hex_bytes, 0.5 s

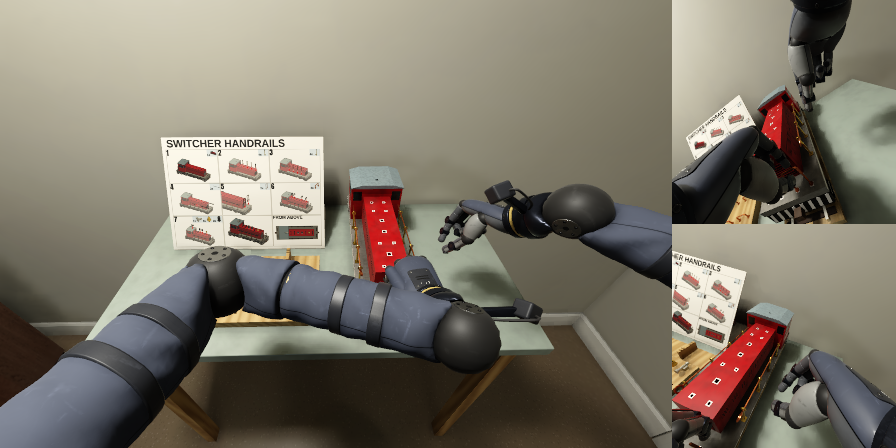R 220 397 405, -42 90 4, -2 -5 100, 4, tips 15 32 125, 16 60 125, 6 43 74, -10 40 66, -21 39 59. L 139 442 321, 0 94 35, 14 34 -93, 3, tips 15 -34 125, 16 -60 126, 6 -43 72, -10 -41 64, -21 -38 58. Base. Camera 1374, 0 65 76, 100 0 0

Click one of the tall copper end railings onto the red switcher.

800800800800800800F4580080080080080080080080080080080080080080080080A7EA79E7137E586BF9680080080080080080080080480C80280F81B7FB7F480E800800800
